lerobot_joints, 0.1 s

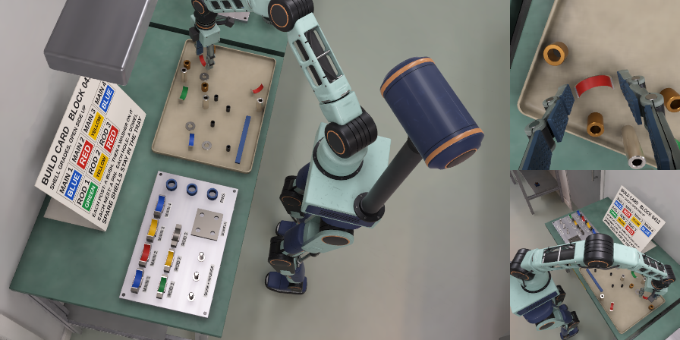R joints 43 55 13 77 -13 50 -70, 520 -343 45, 0 0 -100, -68 73 0, 60. Torso joints 430. Base. Camera 256 789 1641, 0 -43 -90, -97 -21 10
{"j1.pos": 42.7, "j2.pos": 54.7, "j3.pos": 12.6, "j4.pos": 77.0, "j5.pos": -13.4, "j6.pos": 49.9, "j7.pos": -69.7, "grip.pos": 43, "t1.pos": 430.4, "forward.pos": 0.0, "left.pos": 0.0, "turn_left.pos": 0.0}

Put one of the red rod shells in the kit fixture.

{"j1.pos": 42.6, "j2.pos": 55.2, "j3.pos": 12.5, "j4.pos": 77.0, "j5.pos": -13.5, "j6.pos": 49.3, "j7.pos": -69.6, "grip.pos": 43, "t1.pos": 430.4, "forward.pos": 0.0, "left.pos": -0.1, "turn_left.pos": 0.0}
